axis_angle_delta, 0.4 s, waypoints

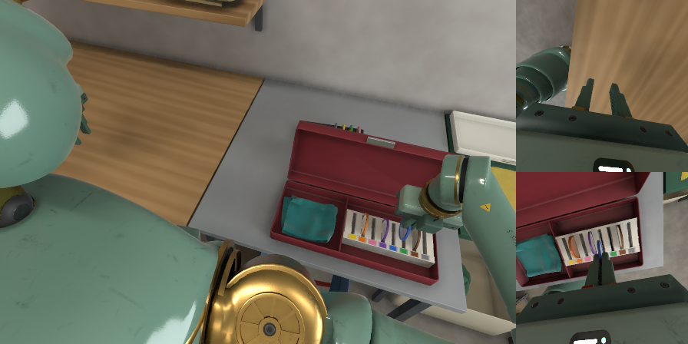R 377 -503 126, 19 -2 -98, -10 -99 0, 3. L 447 309 157, -1 0 -100, 100 -5 -1, 30. Base. Camera 9 -239 686, 61 12 -78, 20 -98 1

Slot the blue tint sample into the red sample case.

right position: 1.6 -0.2 -4.2; rotation: -0.29 -0.79 -0.55 0.1; gripper: 0.0
left position: 0.1 0.0 0.0
base: 0.0 0.0 0.0
